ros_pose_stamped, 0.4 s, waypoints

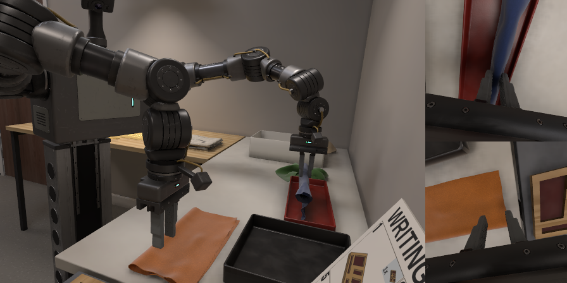R 590 -164 863, 0 0 -100, 31 -95 0, 33. L 647 370 880, 2 0 -100, -93 -38 -2, 14. Base. Camera 966 -488 1161, -62 75 -22, 76 65 5
right_pose: {position: {x: 0.5900, y: -0.1644, z: 0.8627}, orientation: {x: 0.988, y: 0.155, z: 0.001, w: 0.002}}
right_gripper: {position: 0.0328}
left_pose: {position: {x: 0.6466, y: 0.3703, z: 0.8803}, orientation: {x: -0.831, y: 0.557, z: -0.006, w: 0.006}}
left_gripper: {position: 0.0144}
base: {forward: 0.0000, left: 0.0000, turn_left: 0.000}

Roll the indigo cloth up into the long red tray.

right_pose: {position: {x: 0.5900, y: -0.1649, z: 0.8627}, orientation: {x: 0.988, y: 0.155, z: 0.000, w: 0.001}}
left_pose: {position: {x: 0.6629, y: 0.3750, z: 0.8622}, orientation: {x: -0.830, y: 0.557, z: -0.010, w: 0.013}}
left_gripper: {position: 0.0051}
